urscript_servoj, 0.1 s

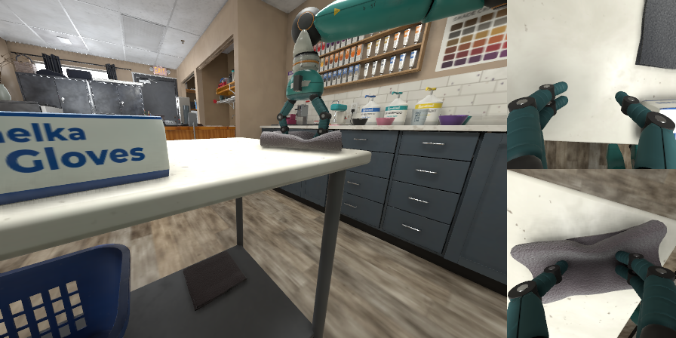R joints 127 104 -92 108 -76 87 13, 466 -408 883, 1 -1 -100, -95 -30 0, 70, tips 0 -44 146, 12 43 147, -12 43 146. L joints 91 82 -24 116 -89 109 -35, 498 291 972, 30 0 -95, 1 -100 0, 70, tips 0 44 146, 12 -42 147, -12 -43 147. Torso joints 335. Head -34 14. Camera 166 -53 906, 80 -55 -25, -56 -83 0
servoj([2.2186, 1.8112, -1.6137, 1.8822, -1.3211, 1.5246, 0.2265]) # right
rq_move(114) # right
set_thumb([0.000, -0.044, 0.146]) # right
set_index([0.012, 0.043, 0.147]) # right
set_middle([-0.012, 0.043, 0.146]) # right
servoj([1.5801, 1.4310, -0.4108, 2.0305, -1.5620, 1.9021, -0.6083]) # left
rq_move(114) # left
set_thumb([0.000, 0.044, 0.146]) # left
set_index([0.012, -0.042, 0.147]) # left
set_middle([-0.012, -0.043, 0.147]) # left
set_torso([0.335])
set_head([-0.6003, 0.2492])

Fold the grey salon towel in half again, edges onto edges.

servoj([2.2090, 1.8199, -1.6100, 1.8728, -1.3224, 1.5253, 0.3244]) # right
rq_move(110) # right
set_middle([-0.012, 0.045, 0.146]) # right
servoj([1.5810, 1.4304, -0.4113, 2.0304, -1.5621, 1.9028, -0.6079]) # left
set_index([0.012, -0.043, 0.147]) # left
